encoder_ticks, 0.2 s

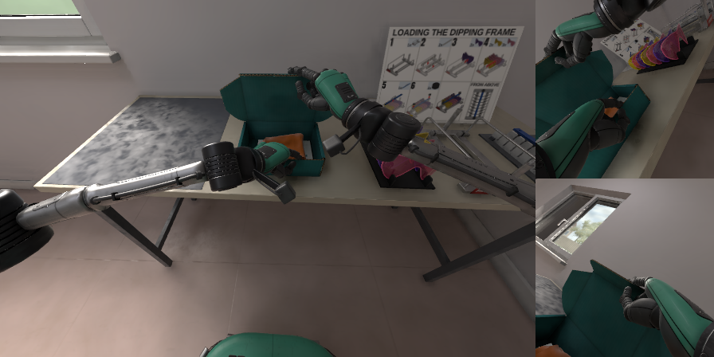R joints 75 53 -67 114 -11 -23 84, 636 -50 186, 70 46 -55, 45 30 84, 0, tips 33 78 94, 29 113 121, 5 40 64, -9 38 59, -22 37 54. L joints 75 43 -74 123 29 -59 53, 523 -8 38, 27 -17 -95, -80 50 -32, 0, tips 32 -78 95, 29 -110 121, 5 -40 64, -10 -37 58, -22 -37 55. Torso joints 157. Base. Head 3 34. Camera 191 6 392, 67 5 -74, 6 -100 -1
2897,2655,1291,3344,1919,1791,2999,0,33,78,94,29,113,121,5,40,64,-9,38,59,-22,37,54,2901,2536,1208,3445,2375,1379,2650,0,32,-78,95,29,-110,121,5,-40,64,-10,-37,58,-22,-37,55,157,0,0,2048,2086,2435

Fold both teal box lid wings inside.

2909,2645,1283,3312,1930,1809,2991,0,33,79,95,27,102,124,5,40,64,-10,38,59,-21,38,55,2901,2537,1205,3445,2378,1381,2644,0,32,-78,94,29,-101,125,5,-40,64,-10,-37,59,-22,-38,54,156,0,0,2048,2087,2435
